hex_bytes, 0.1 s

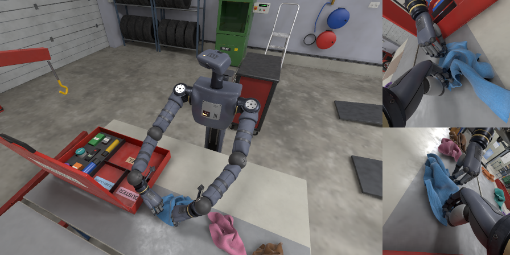R -177 970 433, 0 100 -3, 83 -2 -55, 0, tips 17 48 117, 20 58 122, 4 63 123, -12 65 122, -28 67 109. L -49 967 372, -3 100 -3, 99 2 -15, 0, tips 14 -51 120, 28 -51 124, 4 -57 126, -12 -50 122, -28 -51 109. Base. Camera 982, 1 67 74, 100 -1 0

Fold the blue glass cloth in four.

800800800800800800CD47E76FC84280D8BB82480085781C8008768007FF877800800800800800800800FFF800800800800800800800800800800800800800800800800800800
